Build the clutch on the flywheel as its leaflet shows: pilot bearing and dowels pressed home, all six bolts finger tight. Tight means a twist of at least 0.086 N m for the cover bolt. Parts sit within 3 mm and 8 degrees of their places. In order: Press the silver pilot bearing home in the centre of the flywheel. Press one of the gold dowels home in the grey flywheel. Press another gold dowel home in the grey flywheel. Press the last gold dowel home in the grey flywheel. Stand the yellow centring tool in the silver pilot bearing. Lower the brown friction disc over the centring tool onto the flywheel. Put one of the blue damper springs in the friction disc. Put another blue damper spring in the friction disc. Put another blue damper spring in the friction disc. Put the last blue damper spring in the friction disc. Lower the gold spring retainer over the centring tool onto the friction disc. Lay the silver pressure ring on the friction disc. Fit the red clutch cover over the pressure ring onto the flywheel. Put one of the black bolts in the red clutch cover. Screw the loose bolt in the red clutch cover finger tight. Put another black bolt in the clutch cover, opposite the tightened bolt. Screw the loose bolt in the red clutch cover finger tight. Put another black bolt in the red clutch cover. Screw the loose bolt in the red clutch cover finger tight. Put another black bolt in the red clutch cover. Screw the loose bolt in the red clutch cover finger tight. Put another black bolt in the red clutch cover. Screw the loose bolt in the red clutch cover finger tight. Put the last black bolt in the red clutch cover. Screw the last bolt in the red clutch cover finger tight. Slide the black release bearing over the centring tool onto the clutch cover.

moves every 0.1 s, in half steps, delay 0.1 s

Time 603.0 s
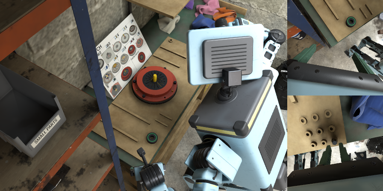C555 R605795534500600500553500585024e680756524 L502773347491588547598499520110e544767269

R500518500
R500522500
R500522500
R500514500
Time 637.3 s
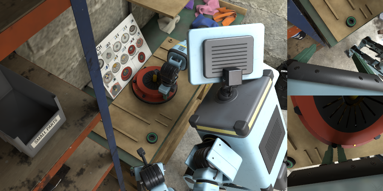C555 R529794452500600500552500585014e576741514 L502773347491588547598499520110e545766268

R500500500500506500500
R500500498500530500500
R500502498500556500500
R497502496500570500500
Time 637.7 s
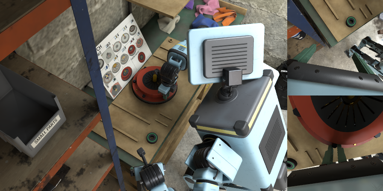C555 R529794452500600500560500580014e576741514 L502773347491588547598499520110e545766268

R497502496500574500500e499484494
R497502496500574500500
R497502496500574500500
R496502499500570500500
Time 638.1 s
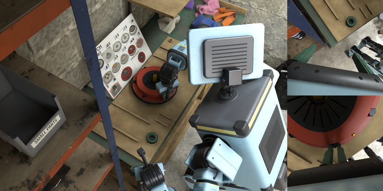C555 R528794452500600500592500539014e576738513 L502773347491588547598499520110e545766268

R496502499500560500500
R498500498500538500500
R498500498500514500514
R500500498500502500507
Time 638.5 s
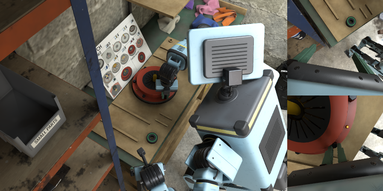C555 R527794452500600500600500497014e576737512 L502773347491588547598499520110e545766268

hold
hold
hold
hold
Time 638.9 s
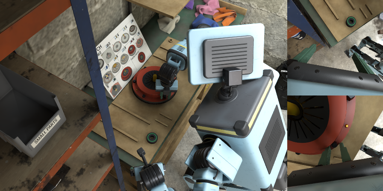C555 R527794451500600500600500496028e575737512 L502773347491588547598499520110e545766268

hold
hold
R500500500500494500500
R502500502500470500500
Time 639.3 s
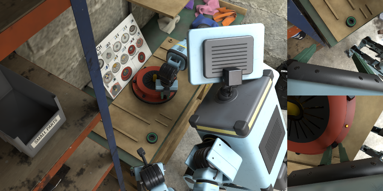C555 R527794451500600500600500497021e575737512 L502773347491588547598499520110e545766268

R504500501500444500500
R504500501500430500500e503502504
R504500501500426500500e503502504
R505498503500426500500
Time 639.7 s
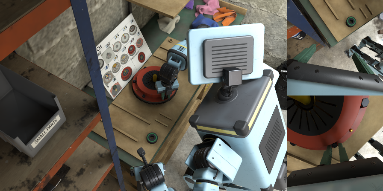C555 R528794452500600500595500531021e576738513 L502773347491588547598499520110e545766268

R505500503500426500500
R503500504500430500500
R503502504500440500500
R500500502500464500500
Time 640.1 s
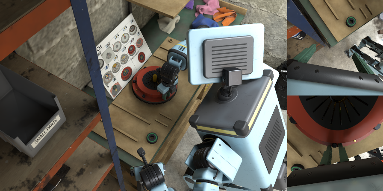C555 R529794452500600500566500575021e576741514 L502773347491588547598499520110e545766268

R500500500
hold
hold
R500500500500500500479
hold
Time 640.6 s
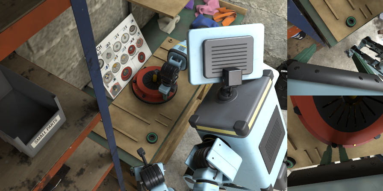C555 R529794452500600500553500585021e576742514 L502773347491588547598499520110e545766269

hold
hold
R500500500500504500500
R500500498500528500500
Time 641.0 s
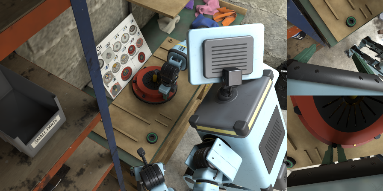C555 R529794452500600500553500585014e576742514 L502773347491588547598499520110e545766269

R500500498500556500500
R498500498500570500500e499484494
R498500498500574500500
R498500498500574500500
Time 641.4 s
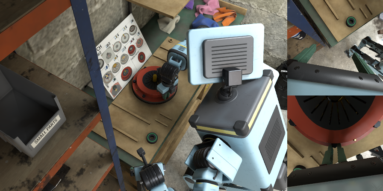C555 R529794452500600500578500562014e576740514 L502773347491588547598499520110e545766268

R496500499500574500500
R498500500500570500500
R498500500500562500500
R500500502500538500500
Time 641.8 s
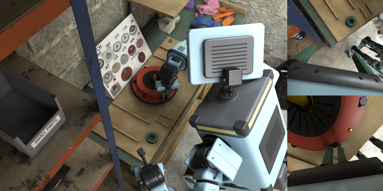C555 R528794452500600500599500514014e576738513 L502773347491588547598499520110e545766268

hold
R502500502
hold
hold
R502500502500500498514
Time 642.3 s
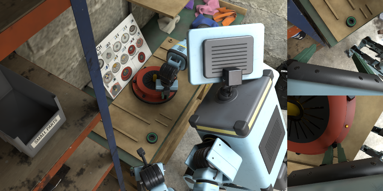C555 R527794452500600500600500497014e576738513 L502773347491588547598499520110e545766268

R502500502500500498507
hold
hold
R500500500500484500500e500496498
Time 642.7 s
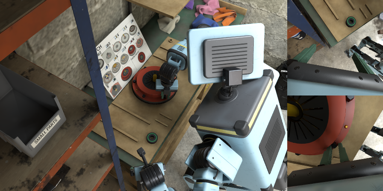C555 R528794452500600500600500496021e576738513 L502773347491588547598499520110e545766268

R502500500500456500500e500500500
R504500499500436500500e500504502
R504500501500426500500
R505500503500424502500
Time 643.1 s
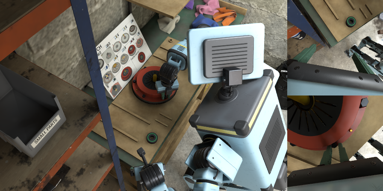C555 R528794452500600500595500530021e576738513 L502773347491588547598499520110e545766268

R502500502500426500500
R502500502500428500500
R502500502500434500500
R503500504500450500500
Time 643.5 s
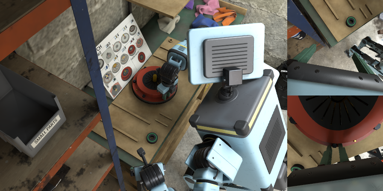C555 R529794452500600500566500575021e576741514 L502773347491588547598499520110e545766268

R500500502500476500500
hold
hold
R500500500500500500479
